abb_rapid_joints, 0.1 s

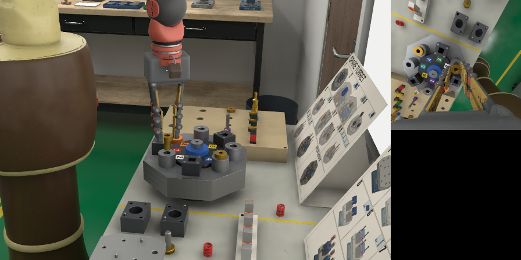R joints 56 17 38 92 0 32 -149, 327 -443 125, 0 0 -100, -100 -4 0, 26. Torso joints 388. Base. Camera 118 -1421 572, 25 88 -41, 96 -26 2
MoveAbsJ [56.3,17.0,38.3,92.4,0.4,32.0,-148.8], vmax, fine, tool0;
g_MoveTo 26.2;
Set_torso [388.0];
Set_base [0.0,0.0,0.0];

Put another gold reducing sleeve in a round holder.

MoveAbsJ [56.4,17.4,38.5,92.2,0.2,31.6,-148.6], vmax, fine, tool0;
g_MoveTo 16.4;
